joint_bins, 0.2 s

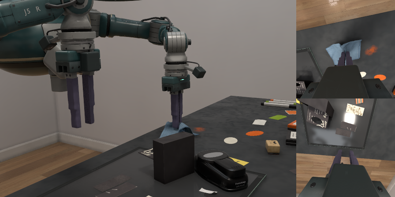R joints 82 38 -73 102 86 -103 62, 345 -149 135, 0 0 -100, 0 -100 0, 24. L joints 78 47 -89 99 81 -84 -133, 353 197 42, 0 0 -100, 9 100 0, 3. Torso joints 466. Camera 826 -584 300, -58 79 -20, 81 59 -3

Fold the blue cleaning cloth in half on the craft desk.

128 128 128 128 128 128 128 78 141 124 131 127 132 109 130 0 128
